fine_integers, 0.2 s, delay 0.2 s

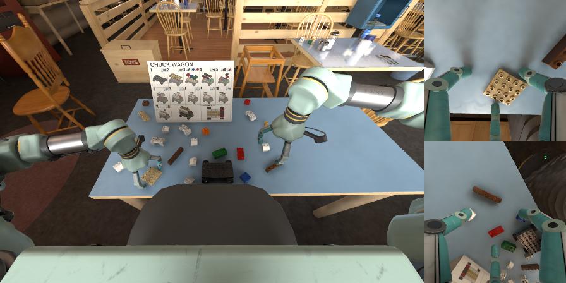R 400 -230 860, 0 0 -100, -41 91 0, 93, tips 0 -54 146, 47 27 146, -48 27 147. L 366 274 735, 0 0 -100, 53 -85 0, 94, tips 0 55 146, 48 -27 146, -48 -27 147. Base. Head 0 52. Camera 100 0 1280, 62 0 -79, 0 -100 0
39993,-23021,86033,-6653,30685,19,9291,0,-5443,14634,4697,2702,14649,-4752,2720,14650,36572,27408,73494,-30159,-8660,-10,9387,0,5479,14646,4767,-2730,14648,-4776,-2746,14690,0,0,0,-8,9006

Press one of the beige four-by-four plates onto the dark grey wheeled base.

39998,-23047,86027,-6651,30684,23,9292,0,-5474,14707,4725,2724,14649,-4725,2695,14650,36541,27408,73479,-30167,-8657,-48,6701,0,4117,14654,3613,-2101,14649,-3565,-2074,14690,-20,3,4,16,9001
